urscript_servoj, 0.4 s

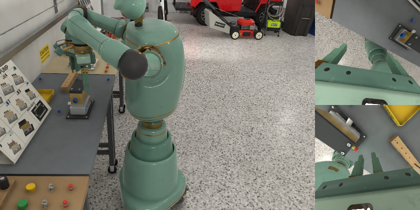R joints 117 32 -96 118 -108 104 8, 401 -101 1035, 0 -1 -100, 68 -73 0, 22. L joints 141 65 -104 128 -103 122 -156, 350 271 1122, 0 0 -100, 5 -100 0, 110. Torso joints 294. Base. Camera 331 1276 1567, -24 -84 -49, -97 25 4
servoj([2.0461, 0.5617, -1.6815, 2.0553, -1.8801, 1.8219, 0.1429]) # right
rq_move(204) # right
servoj([2.4625, 1.1313, -1.8094, 2.2339, -1.8024, 2.1314, -2.7195]) # left
rq_move(0) # left
set_torso([0.294])
set_base([0.000, 0.000, 0.0000])

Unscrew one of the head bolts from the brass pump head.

servoj([2.0032, 0.3969, -1.6607, 1.9778, -1.8844, 1.7864, 0.1718]) # right
servoj([2.4621, 1.1309, -1.8085, 2.2341, -1.8012, 2.1305, -2.7183]) # left
set_base([0.000, 0.000, -0.0004])
